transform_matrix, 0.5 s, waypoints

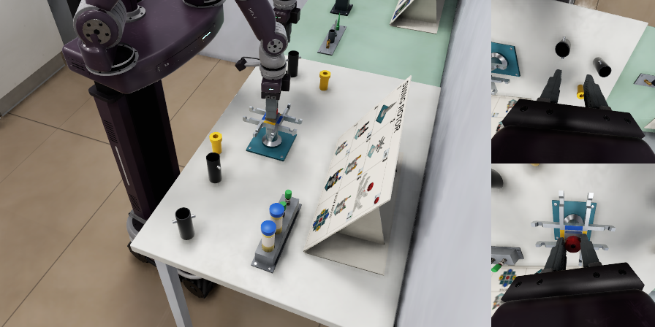R 380 52 131, 0 0 -100, -40 91 0, 30. L 270 299 182, 0 0 -100, -17 99 0, 44. Base. Camera 858 -773 920, -39 56 -73, 84 55 -3
right matrix: -0.914 -0.405 0.001 0.380 -0.405 0.914 0.000 0.052 0.000 -0.001 -1.000 0.131; gripper: 0.030
left matrix: -0.986 -0.168 0.000 0.270 -0.168 0.986 -0.004 0.299 0.001 -0.004 -1.000 0.182; gripper: 0.044
base: 0.000 0.000 0.000

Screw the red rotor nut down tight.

right matrix: -0.808 0.589 0.002 0.380 0.589 0.808 -0.005 0.052 -0.005 -0.003 -1.000 0.131; gripper: 0.000
left matrix: -0.986 -0.168 -0.001 0.271 -0.168 0.986 -0.004 0.299 0.002 -0.004 -1.000 0.182
